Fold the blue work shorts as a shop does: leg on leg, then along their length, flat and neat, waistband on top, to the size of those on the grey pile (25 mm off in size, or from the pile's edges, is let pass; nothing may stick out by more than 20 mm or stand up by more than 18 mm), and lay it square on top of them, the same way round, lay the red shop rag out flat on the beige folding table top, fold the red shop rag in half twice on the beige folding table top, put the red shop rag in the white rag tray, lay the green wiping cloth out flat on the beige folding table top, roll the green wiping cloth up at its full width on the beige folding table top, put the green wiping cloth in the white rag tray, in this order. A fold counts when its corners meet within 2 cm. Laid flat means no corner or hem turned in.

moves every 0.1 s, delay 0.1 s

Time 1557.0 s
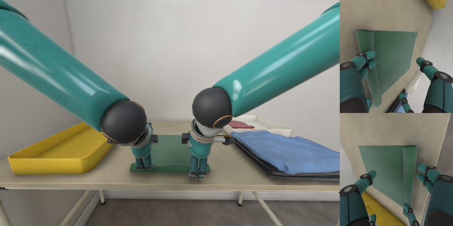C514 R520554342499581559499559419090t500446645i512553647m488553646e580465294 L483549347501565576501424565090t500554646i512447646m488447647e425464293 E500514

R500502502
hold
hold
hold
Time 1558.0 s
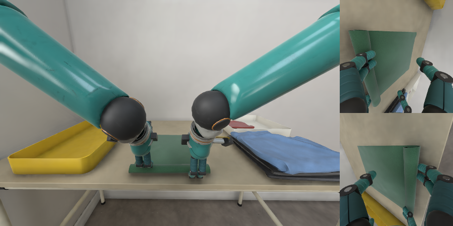C514 R520555343499581559500559419090t500446645i512553647m488553646e580466294 L483548347501565576501424565090t500554646i512447646m488447647e425462293 E500514

L500496494491500500500
L499501491489500500500
L499505489490500500500
L499509491492500500500
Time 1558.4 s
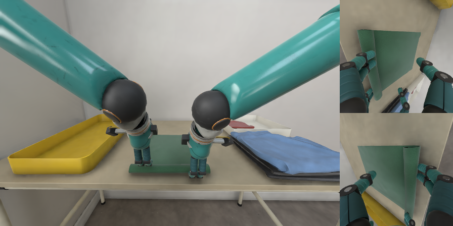C514 R520555343499581559499559419090t500446645i512553647m488553646e580466294 L483546344501574567501433574090t500554646i512447646m488447647e424457293 E500514

L500513494493500500500
L500514498495500500500
L500512501
L500510503499500500500
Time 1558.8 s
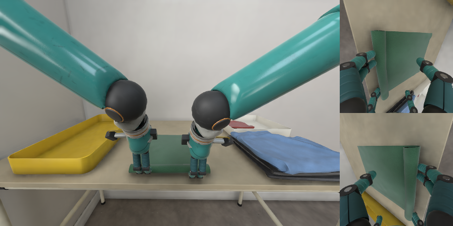C514 R520555343499581559499559419090t500446645i512553647m488553646e580466294 L483551341501581559501441581090t500554646i512447646m488447647e424458293 E500514

L500508503
L500505503
L500503503
hold
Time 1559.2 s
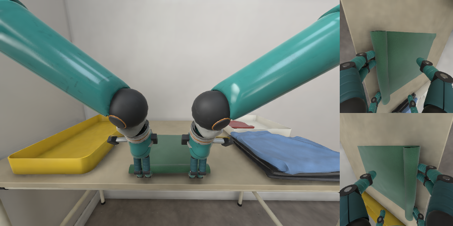C514 R520555343499581559499559419090t500446645i512553647m488553646e580466294 L483555343501581558501442581090t500554646i512447646m488447647e425461293 E500514

hold
hold
R500499501 L500499502
R500498503 L500497503
R500496505 L500496505e503494501
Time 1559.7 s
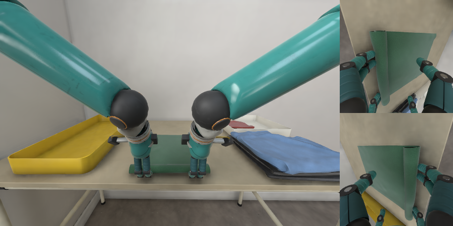C514 R520555343499581559500559419090t500446645i512553647m488553646e580466294 L483555343501581558501442581090t500554646i512447646m488447647e425461293 E500514

R500496505 L500496506
R500496506 L500496506
R500495506 L500495507
R500497506e497495500 L500497506
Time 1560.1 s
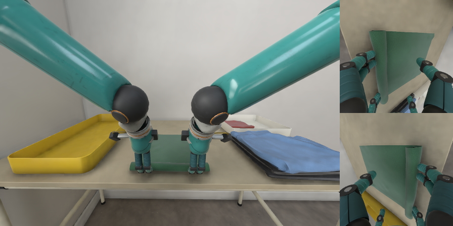C514 R520553346499581559500559419090t500446645i512553647m488553646e580464294 L483552346501581559501441581090t500554646i512447646m488447647e426459293 E500514

R501497507 L500498505501500500500
R500497507502500500500 L500498506502500500500
R500498506503500500500 L500499506503500500500
R500497506504500500500 L501497506504500500500
